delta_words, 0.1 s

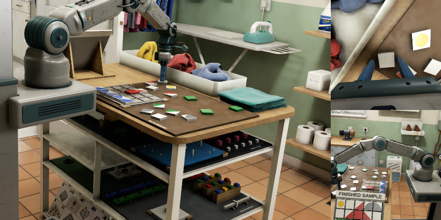R 30 485 2051, 0 100 0, -10 0 -100, 57. Base. Camera 523, 3 30 95, 100 -8 0

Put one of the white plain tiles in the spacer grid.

R down 8 near 2 tipaway 0 B500500500
